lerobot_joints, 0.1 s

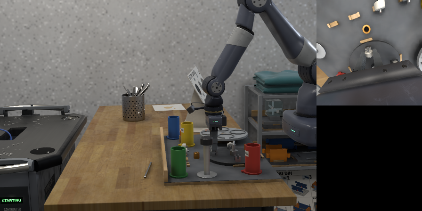R joints -8 49 99 0 32 10, 464 57 60, 0 0 -100, -4 -100 0, 23. Torso joints 520. Base. Camera 752 1704 534, -5 -98 -19, -100 6 -3
{"j1.pos": -8.0, "j2.pos": 49.2, "j3.pos": 99.2, "j4.pos": 0.0, "j5.pos": 31.6, "j6.pos": 10.2, "grip.pos": 21, "t1.pos": 519.8, "forward.pos": 0.0, "left.pos": 0.0, "turn_left.pos": 0.0}

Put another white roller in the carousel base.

{"j1.pos": -8.0, "j2.pos": 50.0, "j3.pos": 98.9, "j4.pos": 0.0, "j5.pos": 31.0, "j6.pos": 10.2, "grip.pos": 18, "t1.pos": 519.8, "forward.pos": 0.0, "left.pos": 0.0, "turn_left.pos": 0.0}
